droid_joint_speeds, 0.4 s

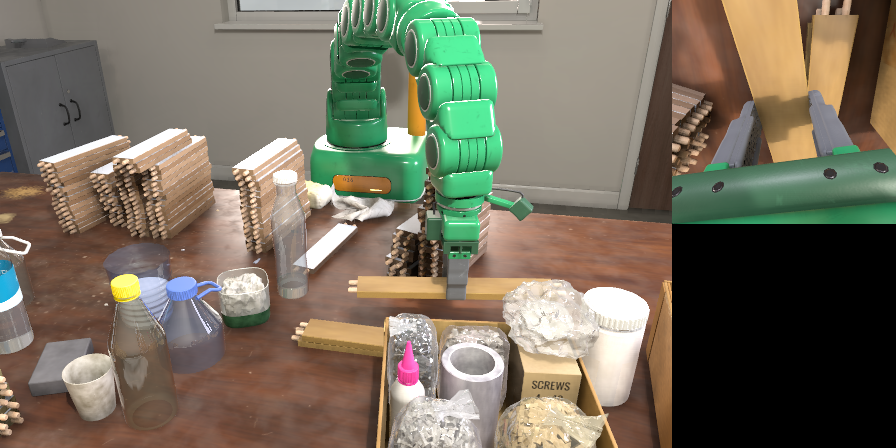R joints -14 21 -8 9 7 26 105, 771 326 100, 0 0 -100, 98 20 0, 47. Camera 1560 370 569, -87 -25 -43, -26 96 -3

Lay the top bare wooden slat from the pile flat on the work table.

[-0.16, -0.05, -0.12, 0.09, 0.17, -0.07, -0.21, 0.60]
